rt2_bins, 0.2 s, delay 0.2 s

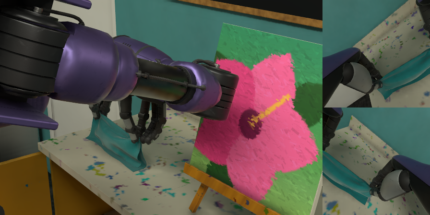R 623 202 114, -5 -1 -100, 100 -1 -5, 0, tips 26 69 218, 38 91 221, 7 89 219, -22 88 213, -48 92 191. L 640 480 105, -6 0 -100, -100 1 6, 0, tips 26 -68 218, 37 -91 221, 7 -87 219, -22 -88 213, -48 -91 191. Camera -277 -1143 824, 56 75 -36, 80 -60 -2

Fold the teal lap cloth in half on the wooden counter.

0 144 128 113 129 137 128 255 128 128 128 128 128 128 128 128 128 128 128 128 128 128 128 143 128 115 129 138 127 255 128 128 128 128 128 128 128 128 128 128 128 128 128 128 128
